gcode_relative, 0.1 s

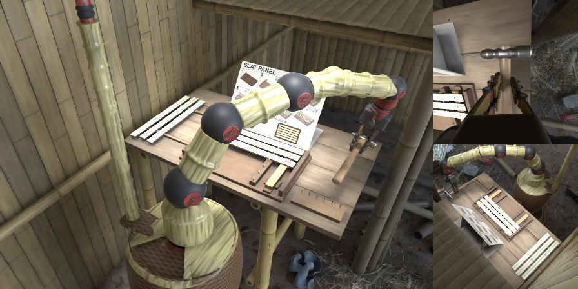R 667 -362 879, 1 19 -98, -4 -98 -19, 22. Base. Camera -522 -485 1713, 66 44 -61, 54 -84 -2

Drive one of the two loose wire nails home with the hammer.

G91 G1 X7.1 Y-4.7 Z-13.5 A-2.5 B0.0 C0.8 S0.1
